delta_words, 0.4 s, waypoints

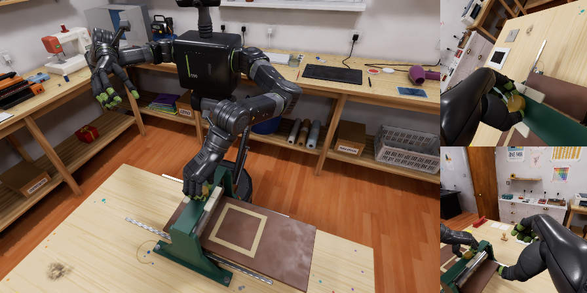R -277 310 582, 56 71 -43, -29 -32 -90, 63, tips 15 8 125, 21 86 126, 4 86 125, -12 87 122, -28 89 109. L -73 513 411, 6 99 -9, 85 0 53, 27, tips 15 -26 124, 21 -68 126, 4 -69 125, -12 -61 122, -28 -63 109. Camera 1589, -3 66 75, 100 4 0

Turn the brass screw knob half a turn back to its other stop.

R right 0 open 1t500500500i500500500m500500500r500500500l500500500 L left 2 up 1 near 1 tipaway 3 ccw 41 tipleft 4 close 15t505462483i499524491m501514495r500500500l500500500
